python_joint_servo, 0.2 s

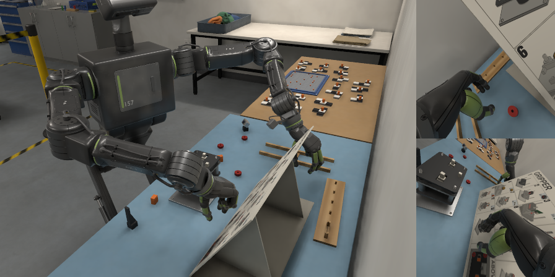R joints 88 19 -93 54 125 -69 -69, 575 -47 103, 0 0 -100, -10 99 0, 31, tips 15 24 125, 24 70 125, 6 69 125, -10 40 66, -21 39 59. L joints 103 59 -121 98 56 -50 69, 558 345 66, 1 1 -100, -97 -23 -1, 38, tips 15 -20 124, 24 -73 125, 6 -73 125, -10 -40 66, -21 -39 59. Torso joints 374. Base. Camera 1053 -429 673, -69 52 -50, 61 79 -2
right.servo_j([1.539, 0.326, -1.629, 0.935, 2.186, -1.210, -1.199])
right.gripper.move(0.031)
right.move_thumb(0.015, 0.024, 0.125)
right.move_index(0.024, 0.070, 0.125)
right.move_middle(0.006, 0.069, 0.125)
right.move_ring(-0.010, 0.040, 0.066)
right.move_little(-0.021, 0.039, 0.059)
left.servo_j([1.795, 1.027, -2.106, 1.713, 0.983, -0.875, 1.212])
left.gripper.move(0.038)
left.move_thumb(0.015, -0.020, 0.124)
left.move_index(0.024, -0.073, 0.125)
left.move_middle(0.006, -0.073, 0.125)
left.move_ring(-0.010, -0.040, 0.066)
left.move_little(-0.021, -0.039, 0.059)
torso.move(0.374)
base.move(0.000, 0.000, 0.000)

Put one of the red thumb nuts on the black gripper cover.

left.servo_j([1.781, 1.049, -2.101, 1.814, 0.919, -0.896, 1.262])
left.gripper.move(0.031)
left.move_thumb(0.015, -0.026, 0.123)
left.move_index(0.024, -0.068, 0.124)
left.move_middle(0.006, -0.069, 0.124)
left.move_little(-0.021, -0.038, 0.059)
